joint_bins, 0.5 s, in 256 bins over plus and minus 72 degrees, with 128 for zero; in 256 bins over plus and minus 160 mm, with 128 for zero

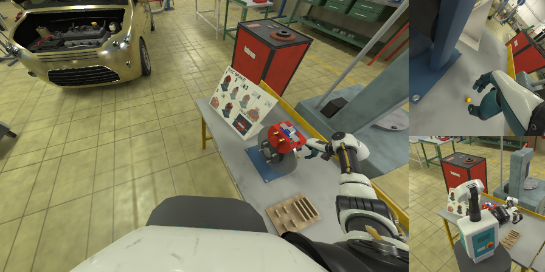R joints 22 43 58 69 -62 -53, 468 -535 793, -1 0 -100, 92 40 0, 37, tips 15 21 124, 24 73 126, 6 73 125, -10 40 66, -22 39 59. Torso joints 386. Base. Camera 72 -2 1478, 58 3 -82, 5 -100 0

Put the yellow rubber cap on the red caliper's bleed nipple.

128 127 125 128 130 125 85 128 132 127 128 125 128 128 126 128 128 128 128 128 128 128 128 128 128 128
